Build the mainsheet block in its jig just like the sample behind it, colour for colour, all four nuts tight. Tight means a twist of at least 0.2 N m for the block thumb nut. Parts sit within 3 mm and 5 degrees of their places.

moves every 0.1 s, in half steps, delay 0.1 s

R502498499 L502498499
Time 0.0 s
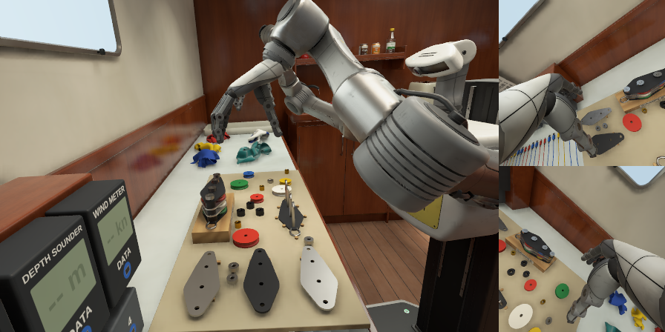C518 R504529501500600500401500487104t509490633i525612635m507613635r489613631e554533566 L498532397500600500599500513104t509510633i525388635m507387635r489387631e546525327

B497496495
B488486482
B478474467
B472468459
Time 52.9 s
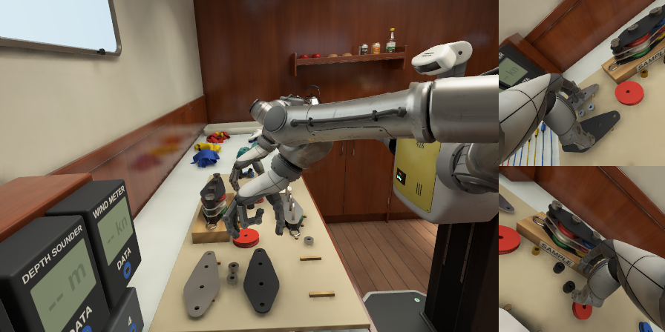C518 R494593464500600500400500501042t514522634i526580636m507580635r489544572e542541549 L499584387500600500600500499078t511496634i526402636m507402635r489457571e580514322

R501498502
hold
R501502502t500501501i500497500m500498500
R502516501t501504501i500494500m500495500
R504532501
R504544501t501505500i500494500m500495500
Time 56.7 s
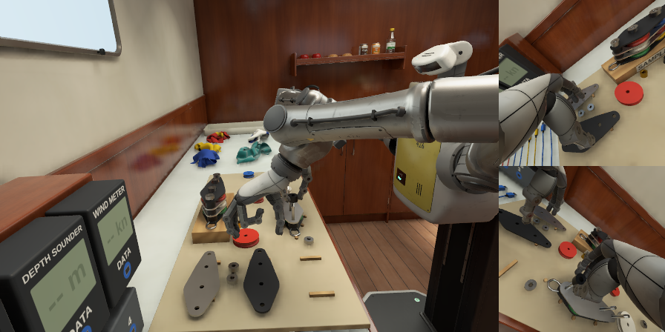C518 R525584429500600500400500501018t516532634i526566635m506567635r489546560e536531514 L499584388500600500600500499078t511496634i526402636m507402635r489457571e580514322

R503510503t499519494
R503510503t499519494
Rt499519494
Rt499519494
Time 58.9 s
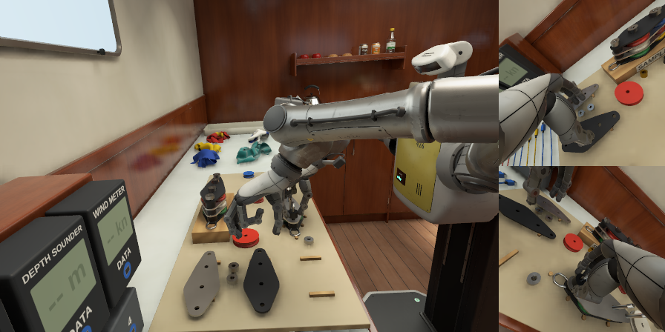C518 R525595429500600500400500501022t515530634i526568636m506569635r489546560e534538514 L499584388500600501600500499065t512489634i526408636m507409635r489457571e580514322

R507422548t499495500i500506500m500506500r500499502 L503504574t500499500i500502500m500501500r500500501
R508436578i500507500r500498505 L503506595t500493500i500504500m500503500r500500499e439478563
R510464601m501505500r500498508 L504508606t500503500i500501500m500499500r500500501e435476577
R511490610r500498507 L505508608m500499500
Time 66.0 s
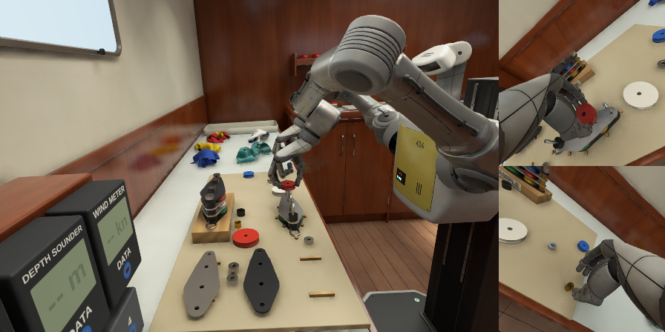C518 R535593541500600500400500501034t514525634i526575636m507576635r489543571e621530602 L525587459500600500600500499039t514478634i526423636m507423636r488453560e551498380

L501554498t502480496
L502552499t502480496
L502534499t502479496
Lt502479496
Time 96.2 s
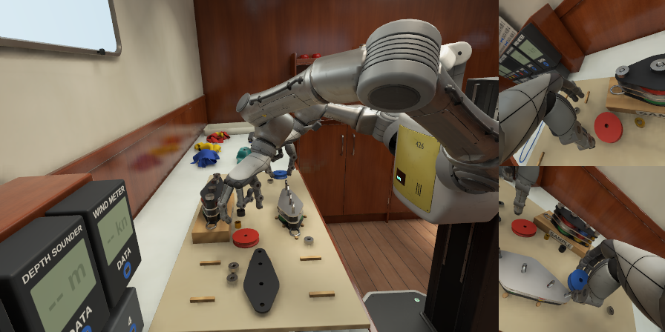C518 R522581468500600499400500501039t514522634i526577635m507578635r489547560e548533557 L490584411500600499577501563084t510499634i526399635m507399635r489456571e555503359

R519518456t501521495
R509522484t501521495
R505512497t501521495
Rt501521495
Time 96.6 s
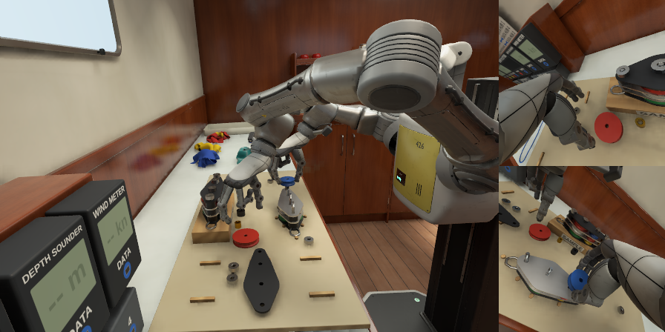C518 R525583459500600500400500501039t514522634i526577635m507578635r489547560e542532545 L490584411500600499578501563084t510499634i526399635m507399635r489456571e555503359

Rt501521495
Rt501521495
Rt501521495
Rt501521495
R501498502t501521495 L503498503
Rt501521495
Rt501521495 L501498502
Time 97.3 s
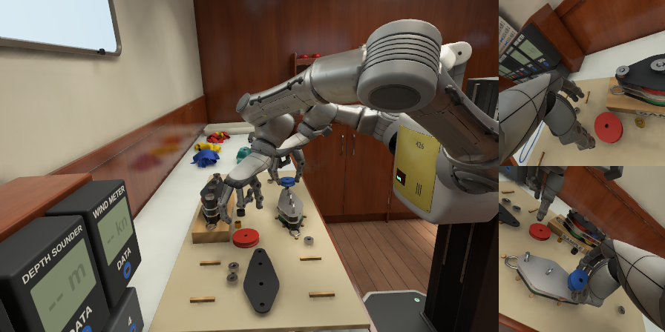C518 R525583459500600499400500501039t514522634i526577635m507578635r489547560e542532545 L491584411500600499577501563084t510499634i526399635m507399635r489456571e555503359

Rt501521495
Rt501521495 L502498501
Rt501521495
R502500499t501521495
R502502499t501521495
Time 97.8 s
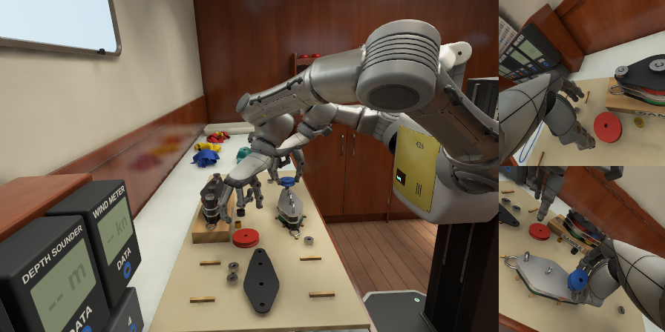C518 R525583459500600499400500501039t514522634i526577635m507578635r489547560e542532545 L490584412500600499578501563084t510499634i526399635m507399635r489456571e555503359

R502506501t501521495
R502510501t501521495
R502510501t501521495
R502510501t501521495
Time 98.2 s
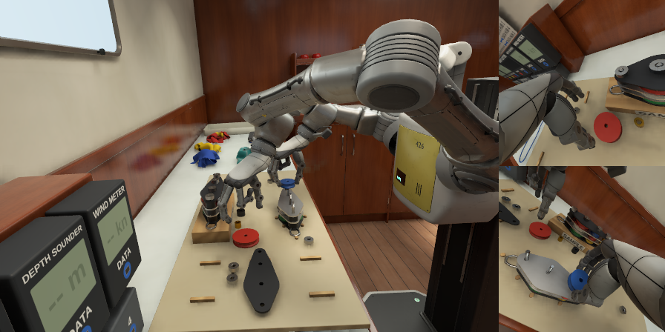C518 R525585459500600499400500501039t514522634i526577635m507578635r489547560e542533545 L490584412500600499578501563084t510499634i526399635m507399635r489456571e555503359

Rt501521495
Rt501521495
Rt501521495
Rt501521495
R502500499t501521495
R502512499t501521495
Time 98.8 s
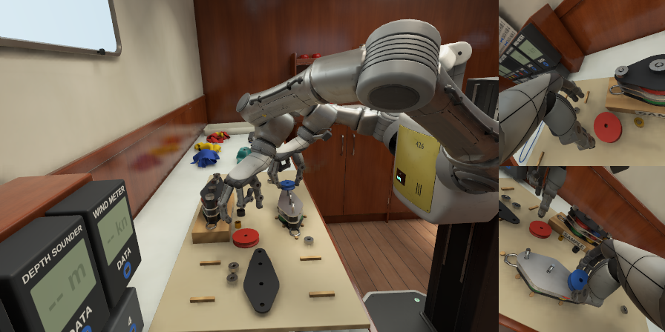C518 R525586459500600499400500501039t514522634i526577635m507578635r489547560e542534545 L490584412500600499578501563084t510499634i526399635m507399635r489456571e555503359

R502526501t501521495
R502530501t501521495
R502526501t501521495
R502516501t501521495
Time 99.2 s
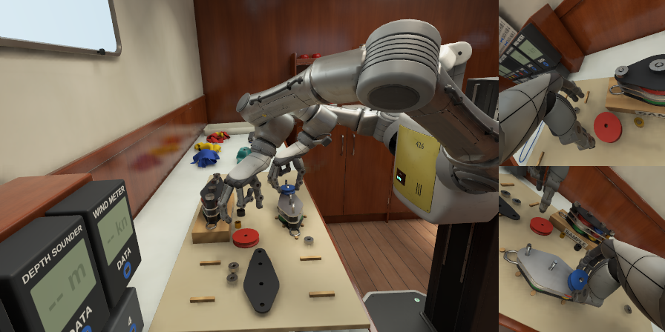C518 R525591459500600499400500501039t514522634i526577635m507578635r489547560e541537545 L490584412500600499578501563084t510499634i526399635m507399635r489456571e555503359

Rt501521495m500489496
Rt501521495
Rt501521495
Rt501518496i499492498m499491497
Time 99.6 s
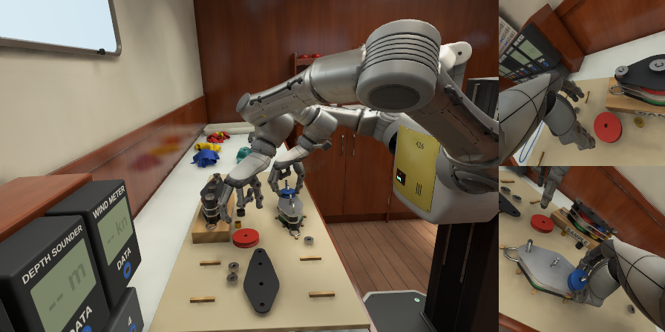C518 R525593459500600499400500501039t514522634i526577635m507578635r489547560e541538545 L490584412500600499578501563084t510499634i526399635m507399635r489456571e555503359

Rt500507499i499497500m500496499
R502496501t500499500i500501500m500500501
R502486501m500501500
R502474501i500501500
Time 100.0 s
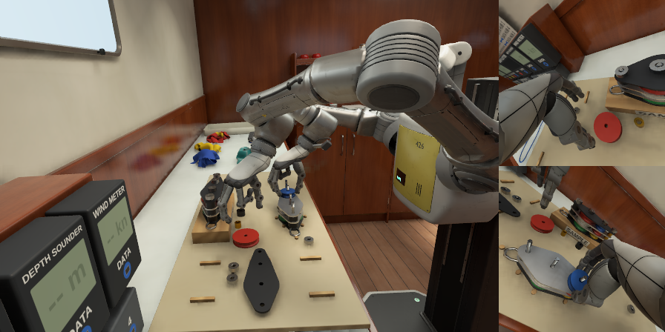C518 R525593459500600499400500501042t514520634i526578636m507579636r489547560e541538545 L490584411500600499578501563084t510499634i526399635m507399635r489456571e555503359

R495456515500506500500t500500499i500501500m500501499
R487444536500514500500t500499500i500502500m500502500
R477454556500522500500t499496500i500507500m500506500r500499502
R471476571500530500500t499497500i500506500m500505500r500497506
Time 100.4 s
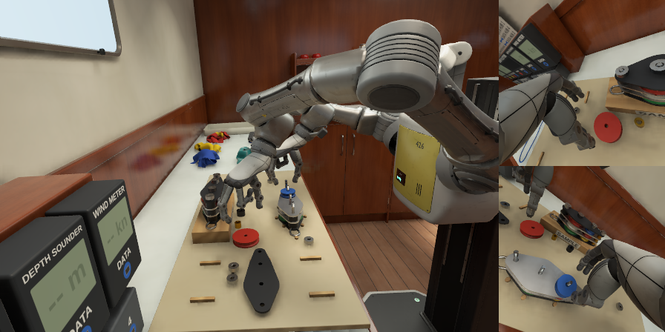C518 R523584464500600499400500508045t513519634i526580636m507581635r489547560e543533548 L491584411500600499578501563084t510499634i526399635m507399635r489456571e555503359

R467492576500534500500r500497507
R470498572500536500500r500498507
R474498565502536501500t500501500r500499505e522480525
R475496562502536501500r500500504e523468519
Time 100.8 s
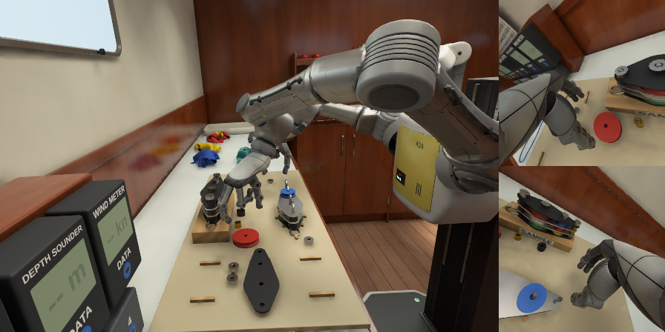C518 R516582480500600499406500533052t513516634i526585636m507585635r489544568e548532557 L490584412500600499578501563084t510499634i526399635m507399635r489456571e555503359

R477494558502536501500e523464515 L504512507
R477496558502536501500r500500501e517472511 L503532520
R477496558502536501500e514482510 L501540523
R475496557502536501500e515476506 L501538523
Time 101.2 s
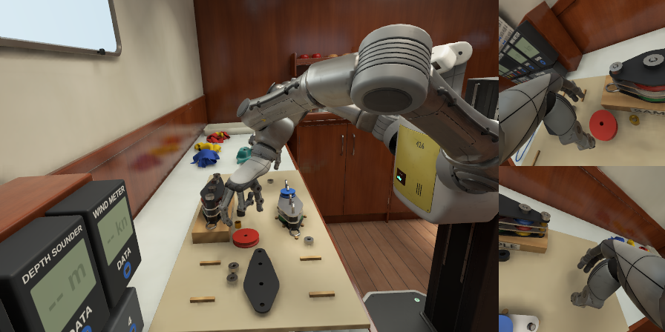C518 R510581492500600499418500557052t513517634i526585636m507585635r489544571e553525561 L491588414500600499578501563084t510499634i526399635m507399635r489456571e553504361

R477496556500536500500e513482506 L502524513
R478496554500534500500e510486503 L503506503502498501500
R478496554502534501500e510482501 L502498499
R478496554502536501500e506486500 L502498499500500500500
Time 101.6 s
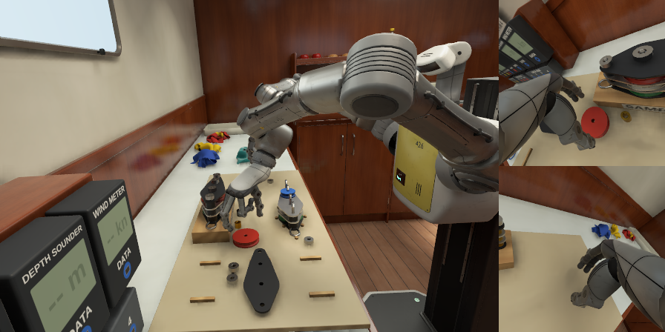C518 R505581505500600499435501576052t513517634i526585636m507585635r489543571e557521563 L491592417500600500577500564084t510499634i526399635m507399635r489456571e551506364

R477496556502536501500e505486497
R477496558502536501500e505486497
R476496560502536501500e503492497
R476496560502534501500e503490497
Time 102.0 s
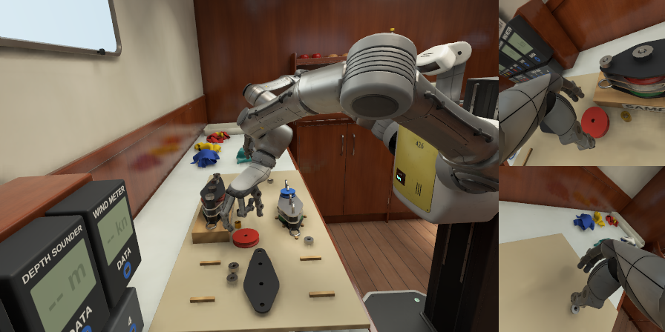C518 R499581517500600500458500591052t513517634i526585636m507585635r489543571e559517564 L491593417500600500577500564084t510499634i526399635m507399635r489456571e551506364

R473496563500534500500e501492496
R472496567500536500500
R470496572502536501500
R467498576502534501500e494500492
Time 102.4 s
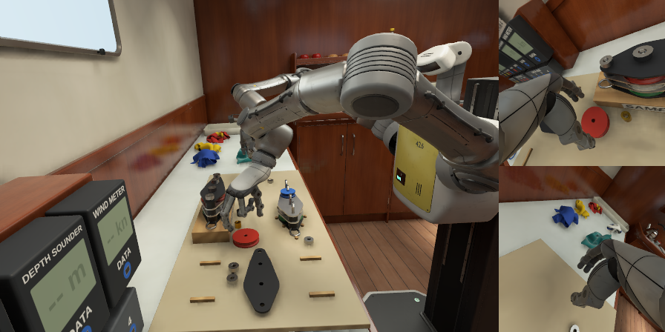C518 R493580531500600499484501599052t513517634i526585636m507585635r489543571e560516564 L491592417500600500577500564084t510499634i526399635m507399635r489456571e551506364

R475508562502526501500e493498489
R485518537501516502500
R495518517
hold
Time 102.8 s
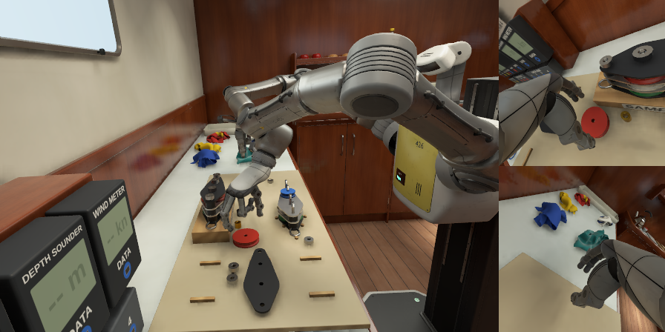C518 R488583543500600500501500600052t513517634i526585636m507585635r489543571e559517563 L491592417500600500577500564084t510499634i526399635m507399635r489456571e551506364

R502500499502500501500
hold
hold
hold
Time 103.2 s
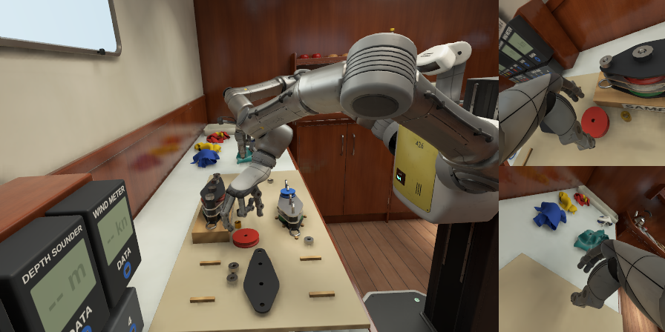C518 R487584543500600500501500600052t513517634i526585636m507585635r489543571e559517564 L491592417500600500577500564084t510499634i526399635m507399635r489456571e551506364

hold
R503496497
hold
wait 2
L502514501t500498500i500503500m500503500
